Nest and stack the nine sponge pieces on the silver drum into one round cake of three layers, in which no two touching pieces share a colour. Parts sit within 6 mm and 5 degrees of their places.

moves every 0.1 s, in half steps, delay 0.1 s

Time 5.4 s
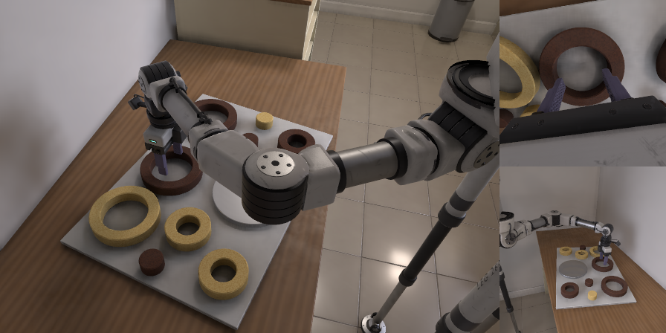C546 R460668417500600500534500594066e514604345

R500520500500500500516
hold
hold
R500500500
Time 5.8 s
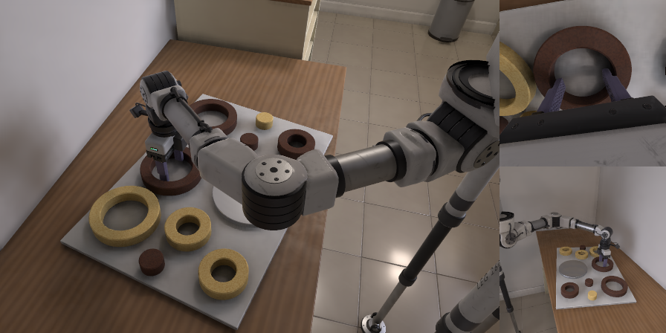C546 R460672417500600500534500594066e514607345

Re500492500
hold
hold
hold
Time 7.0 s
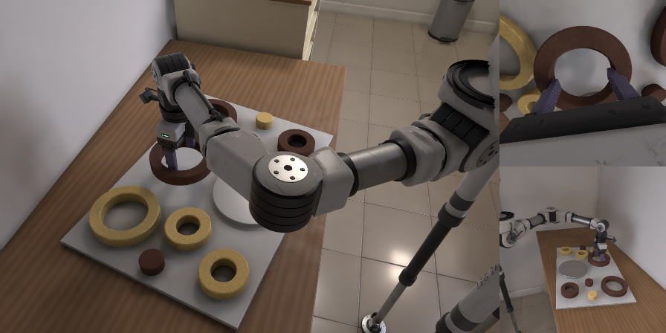C546 R470659414499600500534500594081e518598337

R605482465e544486435
R608494465e544492439
R604512466e543502445
R595526467e543510447
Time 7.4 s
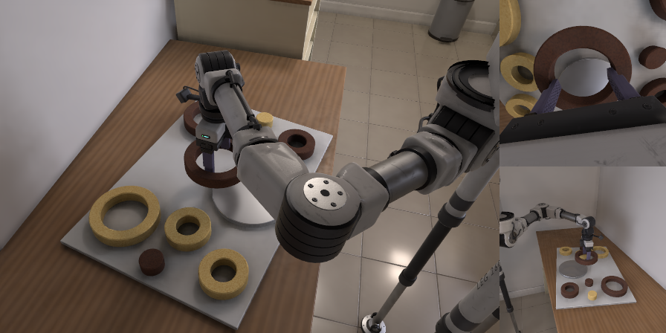C546 R492654407499600500534500594081e527595323

R576542474e534520460
R553550483e522524475
R530544491
R510528496
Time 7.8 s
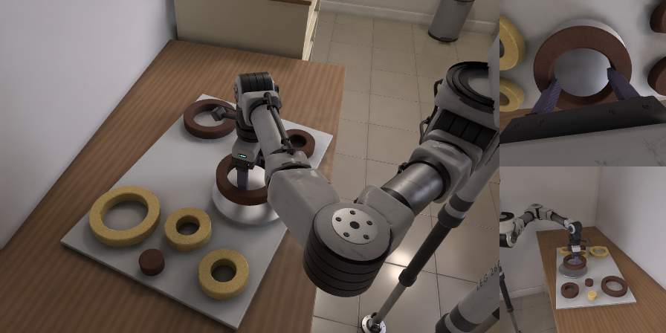C546 R509663401499600500534500594081e535600314

R502514499
hold
hold
hold
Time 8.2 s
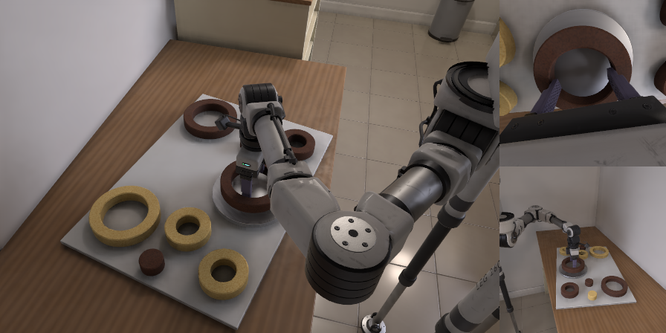C546 R509666400500600500534500594081e535601314

R502508499
R502514499
R502514499
R500510500
R500508500
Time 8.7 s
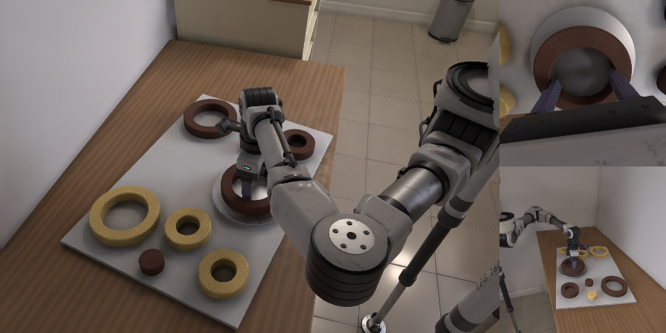C546 R510668400500600500534500594081e535602314

hold
R500502500
R500502500500500500490
hold
hold
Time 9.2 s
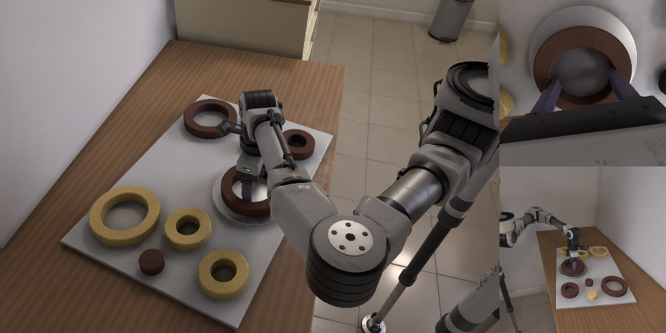C546 R510669400500600500534500594081e534603314

hold
hold
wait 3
R500486500
R500472500
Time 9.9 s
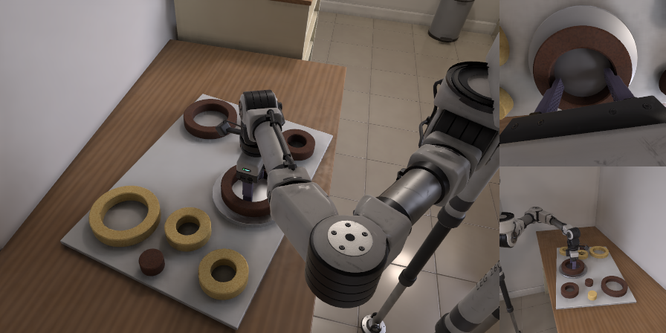C546 R510670400500600500534500594071e534603314

R491462494
R478458483
R456466464e518478484
R435478449500500500460
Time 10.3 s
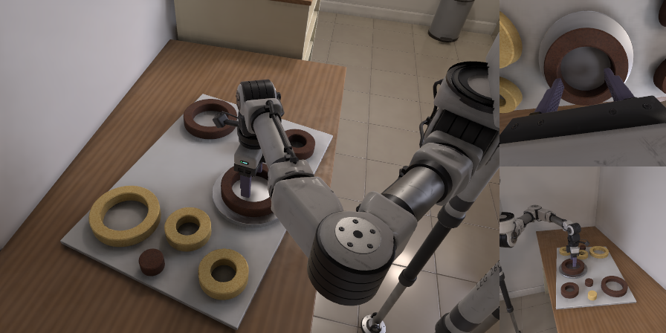C546 R507662399500600500534500594071e536600313

R421490438500500500460
R417502436500500500460
R417512436e507506493
R420518439498500501460e500506500
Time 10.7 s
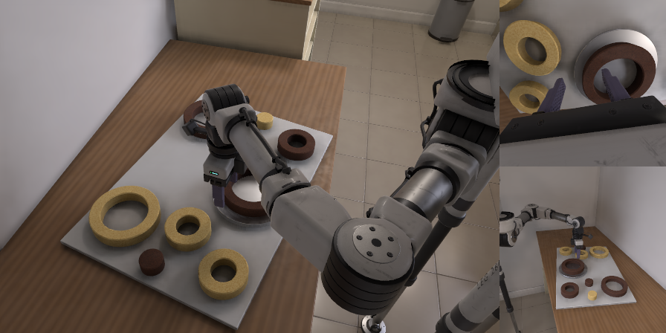C546 R492660386500600501534499594058e539599309

R429522447498500501471e497510502
R446524458e497514502
R464520473e497510502
R480516484
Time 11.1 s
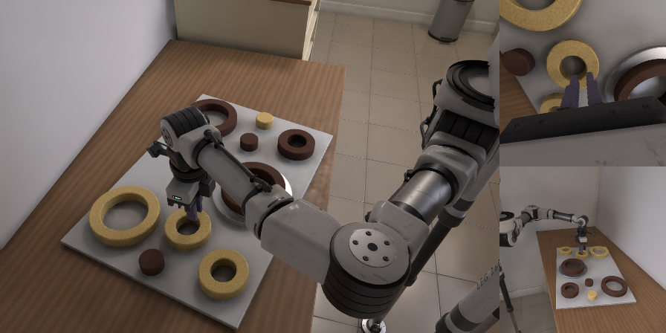C546 R477664375501600500534500594014e539601309

R490508492
hold
hold
hold
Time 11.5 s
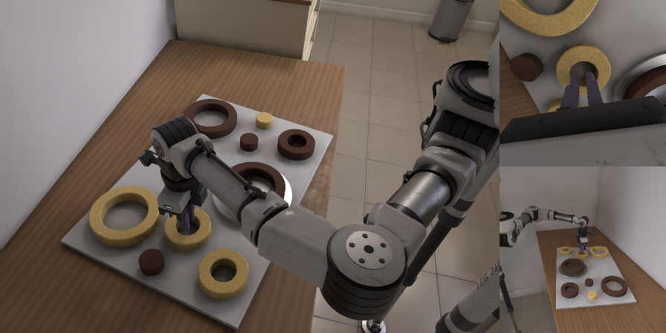C546 R474666373500600500534500594014e539602310

R501506502
R499516503
R499524503
R500526500
R500522500
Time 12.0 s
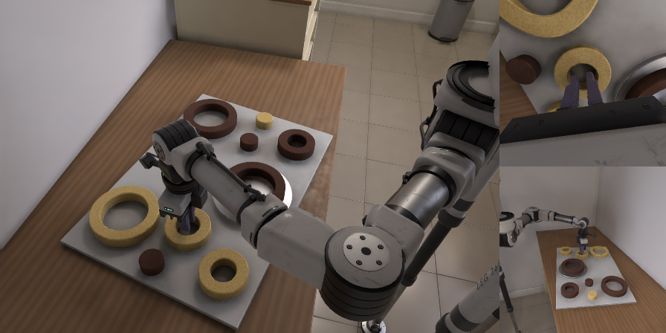C546 R474669373500600500534500594014e538604310

R499516498500500500514
R500508500
hold
hold
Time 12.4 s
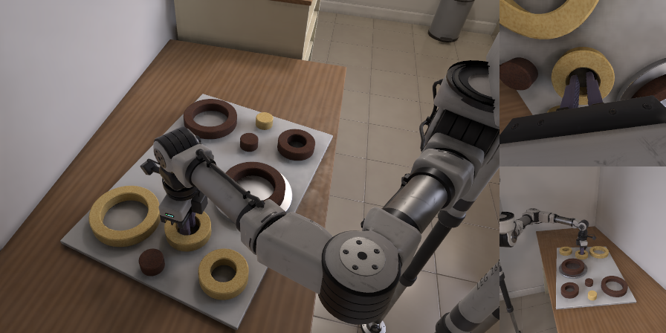C546 R474673373500600500534500594014e538606310

hold
hold
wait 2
R500492500500500500507
R501482502
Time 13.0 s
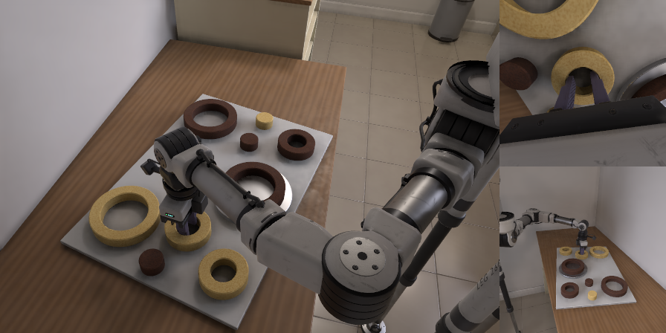C546 R474673373500600500534500594027e538606310

R507462503
R515446509e503466498
R534440528e505462497
R556448545e507468496
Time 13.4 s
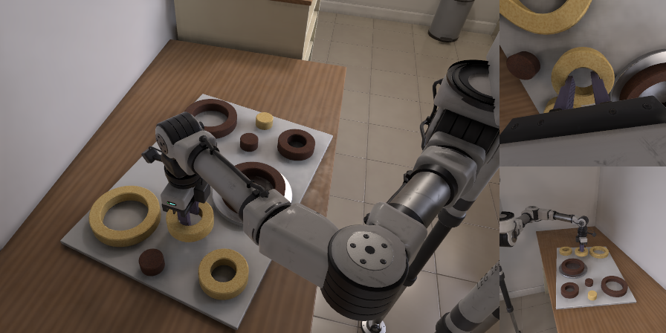C546 R477663375500600500534500594029e539602309

R573464556500500500500e503478501
R581480562e498486504
R584494566e493492507
R584506566e485498514
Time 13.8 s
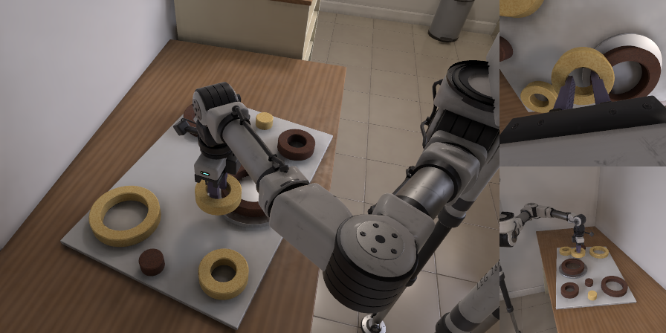C546 R492657387499600500534501594029e540597310

R574512558e483502515
R560512547e482502516
R542508533
R526506519
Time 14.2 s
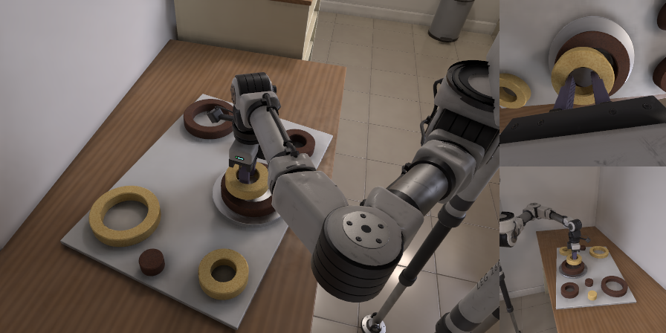C546 R507659399499600500534500594029e536597313

R513504509
hold
hold
hold
R500506500
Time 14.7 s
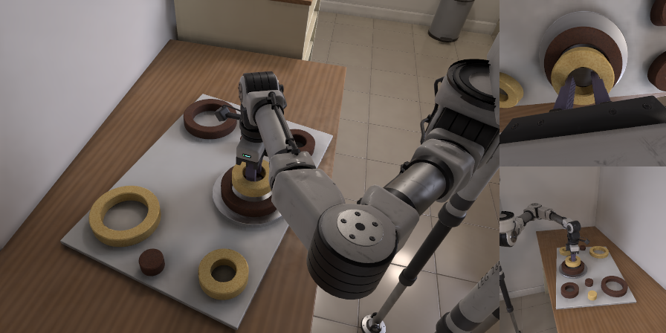C546 R509660400500600500534500594029e535597314

R501516502
R499518503
R498518501
R500524500
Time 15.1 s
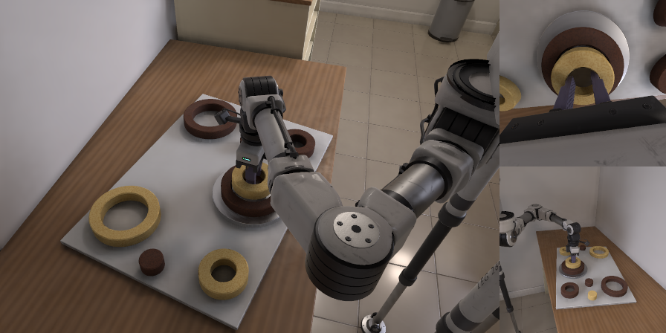C546 R509663401500600500534500594029e535598314

R500530500
R500526500
R500520500
R500512500
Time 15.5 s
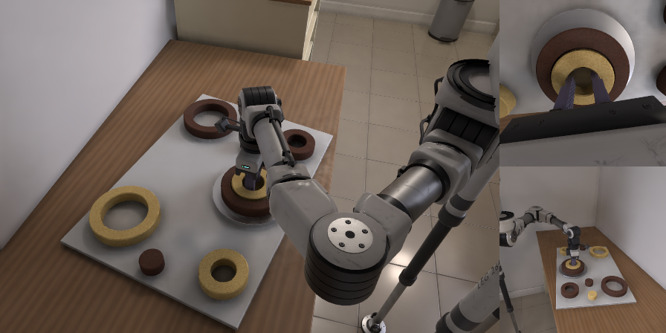C546 R509668401500600500534500594029e534602314

R500506500
R500502500
hold
R500500500500500500490
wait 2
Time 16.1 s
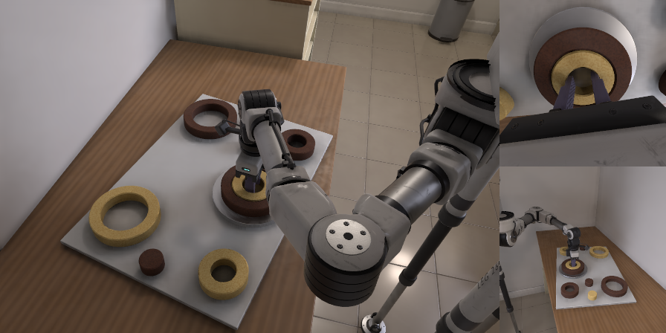C546 R509670401500600500534500594029e534603314

hold
hold
hold
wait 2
R500488500
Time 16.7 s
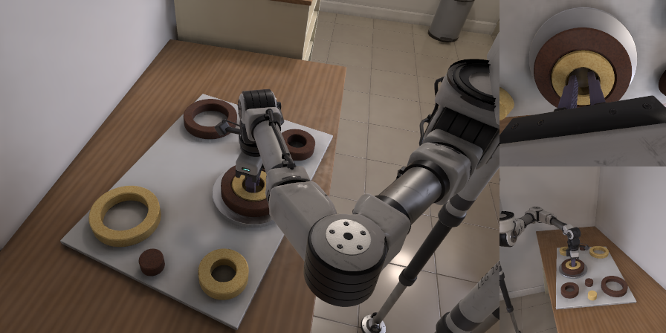C546 R509670401500600500534500594019e534603314

R501474502e502480499
R501464509
R499460524
R498464553
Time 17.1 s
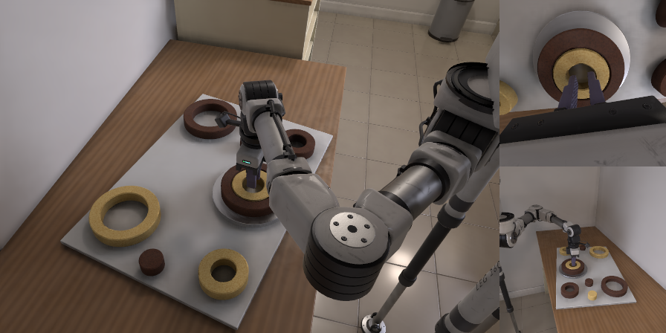C546 R509664402500600500534500594019e534600314

R496476580500500500540
R497490596500500500540e438492581
R497500601500500500540e440494589
R497510601500500500540e445502593
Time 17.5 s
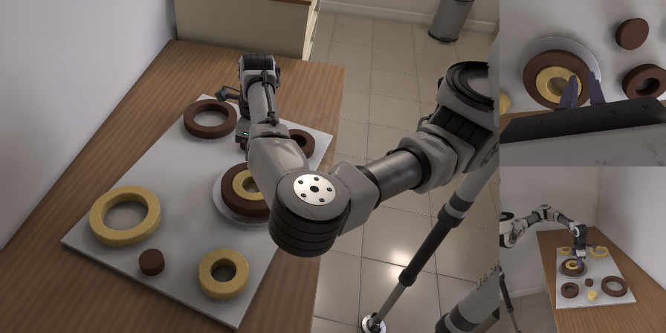C546 R508660422500600500534500594030e520597333

R495518598500500500532e453510591
R495524583e464516579
R496526566e476516560
R499520543e487510539
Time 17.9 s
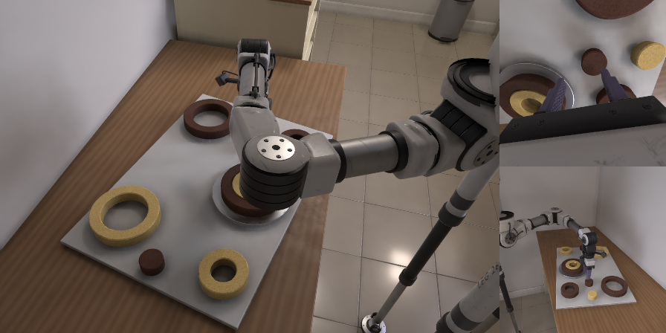C546 R507663438500600499534501594062e513599347

R499514524
R499506510
hold
R500500500
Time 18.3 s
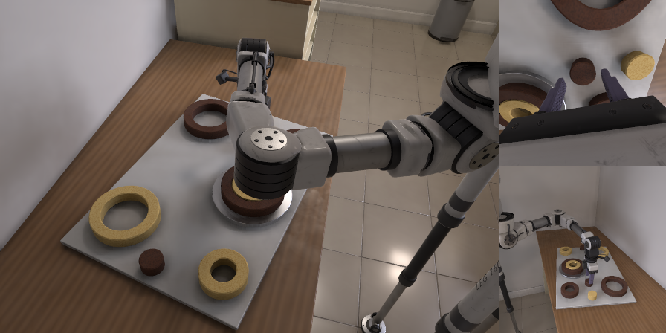C546 R507666443500600500534500594062e511600353

hold
R500502500
R500508500
R500514500
R500514500
R500512500
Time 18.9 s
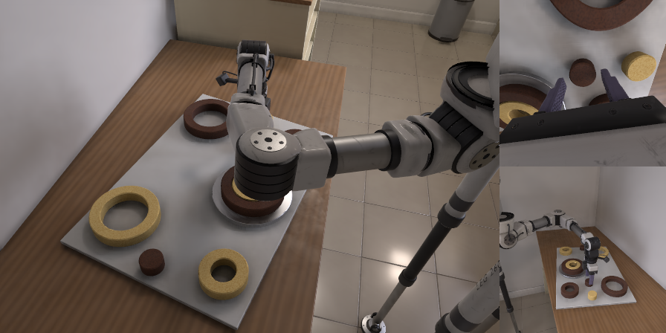C546 R507668443500600500534500594062e511601353

R500510500
hold
R500502500
R500500500500500500484
